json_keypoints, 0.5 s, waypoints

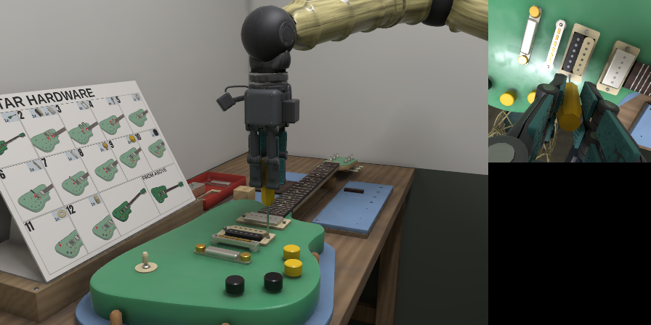R 685 -172 165, 0 -1 -100, -5 -100 1, 20. Base. Camera 469 568 379, 32 -92 -24, -94 -33 0
{"arm": {"points": [684.8, -171.4, 285.2, 685.6, -152.4, 165.0, 683.5, -192.3, 165.4]}, "base": [0.0, 0.0, 0.000]}

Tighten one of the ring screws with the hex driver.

{"arm": {"points": [682.4, -172.9, 285.2, 689.4, -165.6, 165.2, 676.0, -180.4, 165.2]}, "base": [0.1, 0.0, 0.001]}
